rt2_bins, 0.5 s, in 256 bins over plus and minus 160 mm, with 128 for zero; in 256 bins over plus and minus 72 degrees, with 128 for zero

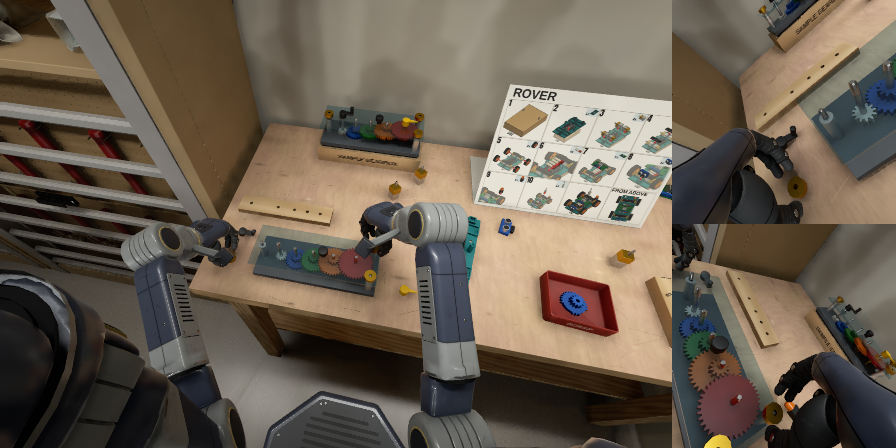R 474 7 98, 0 0 -100, 81 59 0, 34, tips 15 22 124, 24 71 126, 6 72 125, -10 40 66, -21 39 60. L 412 346 33, 0 0 -100, -100 1 0, 34, tips 15 -23 125, 24 -71 125, 6 -72 126, -10 -40 66, -21 -39 60. Base. Head 12 55. Camera 103 16 685, 56 12 -82, 21 -98 0

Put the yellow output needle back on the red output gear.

0 129 128 117 128 128 133 164 128 128 128 128 128 128 128 128 128 128 128 128 128 128 128 128 128 128 128 128 128 165 128 128 128 128 128 128 128 128 128 128 128 128 128 128 128 128 128 128 128 128
